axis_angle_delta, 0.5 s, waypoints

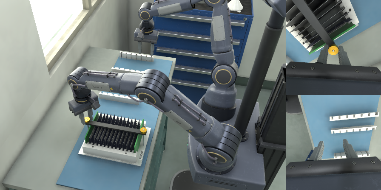R 452 -328 180, 0 0 -100, 100 -1 0, 50. L 607 127 125, 0 0 -100, 63 78 0, 25. Base. Camera 197 908 1058, 16 -72 -68, -98 -22 0

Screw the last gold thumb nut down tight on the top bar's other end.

left position: 0.0 0.0 -0.1; rotation: 0.00 0.00 -1.00 52.4; gripper: 0.0
base: 0.0 0.0 0.0
